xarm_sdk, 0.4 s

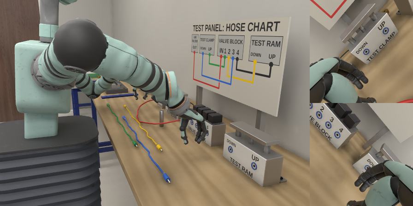R 436 -362 91, -1 0 -100, 100 0 -1, 26, tips 12 20 104, 20 59 105, 5 59 105. L 435 195 89, -1 -1 -100, -100 0 1, 26, tips 13 -20 105, 20 -59 105, 5 -58 105. Base. Camera 95 -993 411, 32 91 -27, 94 -33 0
right.set_servo_cartesian([435.8, -361.9, 91.4, -179.6, 0.2, 90.2])
right.set_gripper_position(278)
right.move_thumb(12.3, 19.8, 104.2)
right.move_index(19.7, 58.8, 105.3)
right.move_middle(5.4, 58.7, 105.1)
left.set_servo_cartesian([434.7, 194.9, 88.5, 179.6, -0.4, -90.0])
left.set_gripper_position(277)
left.move_thumb(12.8, -19.7, 104.5)
left.move_index(19.9, -58.8, 105.4)
left.move_middle(5.0, -58.3, 105.0)
base.move(0.0, 0.0, 0.0)

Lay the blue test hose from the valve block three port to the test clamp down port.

right.set_servo_cartesian([426.3, -368.3, 93.2, -180.3, -0.2, 90.2])
right.set_gripper_position(276)
right.move_thumb(12.2, 20.0, 104.2)
right.move_index(20.4, 59.1, 104.6)
right.move_middle(5.2, 59.4, 105.1)
left.set_servo_cartesian([425.0, 188.3, 94.5, 180.2, 0.0, -90.0])
left.set_gripper_position(275)
left.move_thumb(13.0, -19.8, 104.5)
left.move_index(20.1, -59.1, 105.7)
base.move(-76.7, -40.6, 0.0)
